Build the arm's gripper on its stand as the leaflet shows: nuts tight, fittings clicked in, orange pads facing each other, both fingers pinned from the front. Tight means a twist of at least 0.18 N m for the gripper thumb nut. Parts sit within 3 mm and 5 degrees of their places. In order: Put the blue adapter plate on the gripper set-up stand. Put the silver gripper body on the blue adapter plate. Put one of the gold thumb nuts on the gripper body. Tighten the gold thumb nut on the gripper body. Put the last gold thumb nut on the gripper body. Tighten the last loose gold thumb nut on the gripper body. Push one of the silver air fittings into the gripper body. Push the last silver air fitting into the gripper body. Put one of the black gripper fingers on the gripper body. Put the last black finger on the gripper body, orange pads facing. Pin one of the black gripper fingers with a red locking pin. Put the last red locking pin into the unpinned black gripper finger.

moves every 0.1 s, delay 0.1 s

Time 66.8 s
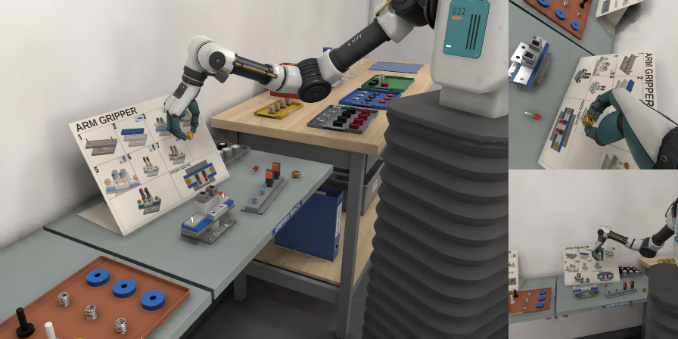C524 R452600542509595531424526441017t515532624i523565625m507562624r490543556l478542551e539570560

R504514491503510497500t503518494i498487496m499495498
R507515489502513498500t503520493i498486495m499493497
R510515486501516500500t503521492i498485495
R513512484500517503500t503522492i498484495m500492497
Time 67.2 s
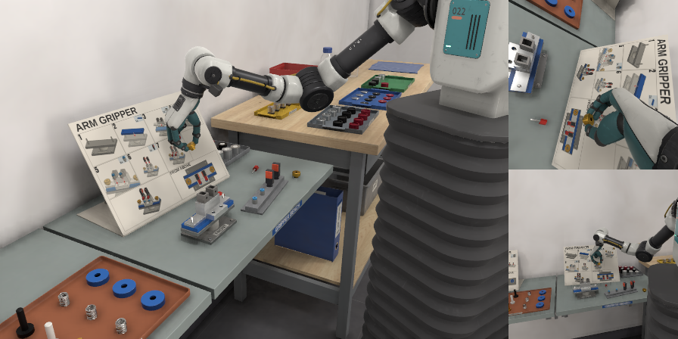C524 R454608538519593532416532456016t515533623i523565625m506562624r490543556l478542551e539574551

R514507484499516506500
R514502484499515508500
R514501484499515509500t503520493i498485495m500494498
R514501483499515509500t503518494i498486496m500495499
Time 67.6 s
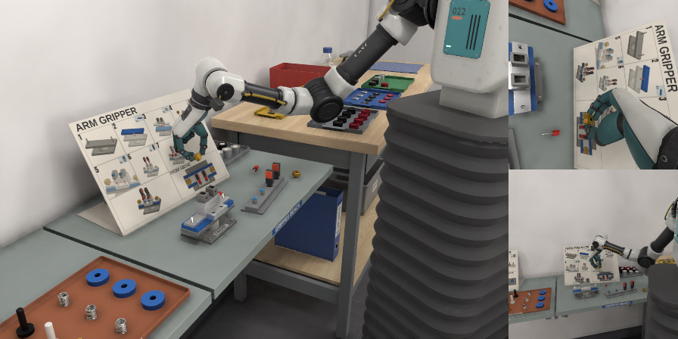C524 R459612531519595526406525478015t515533623i523565625m506561624r490543556l478542551e545581548

R514501483500515509500t502516495m500497499
R514501483500514509500t502515495i498487496
R513501483501514508500t502513496i499489496m500499499
R513501483502514508500t502511497i499490497
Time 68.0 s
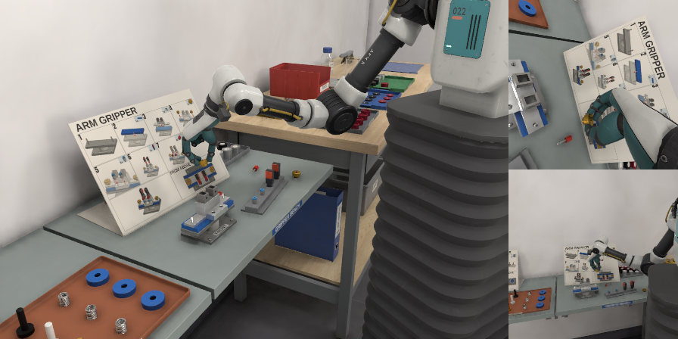C524 R463613525512597522401513496015t515532624i523565625m506560624r490543556l478542551e554588541

R514502483502515509500m501500500
R514502483503515509500t502512496m500499500
R514502483503514508500t502513496i498489496
R514501484504514508500
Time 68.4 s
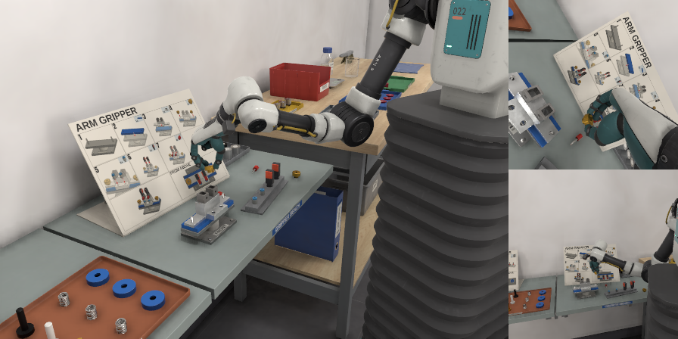C524 R469615517504597523402499521016t515532624i524565625m506561624r490543556l478542551e562592530

R514502484504514508500t502514496i498488496m500498499
R513504483504514507500t503515495i498487496m500497499
R512508484504513506500t503516495
R508516488504509505500
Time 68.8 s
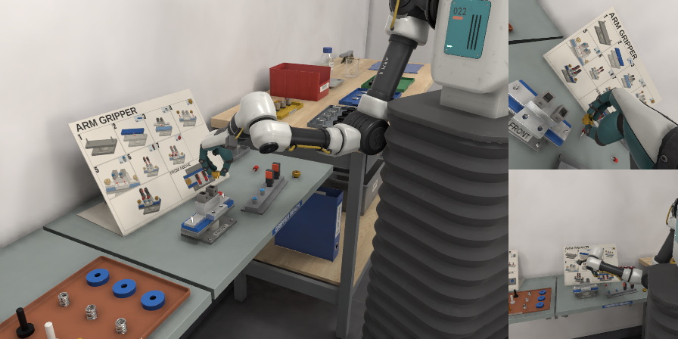C524 R475616511498596527409487540016t515532624i523565625m506561624r490543556l478542551e569594518

R505522493502505503500
R503516497501502501500
hold
hold
